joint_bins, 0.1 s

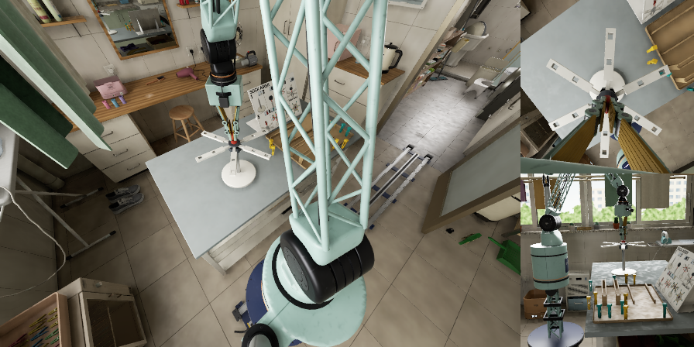R joints 13 22 124 0 34 28, 599 -127 1131, -1 0 -100, -65 -76 0, 7. Torso joints 221. Base. Camera 39 163 1643, 48 -38 -79, -62 -78 0

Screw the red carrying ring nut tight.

128 128 128 128 128 160 1 128 128 128 128
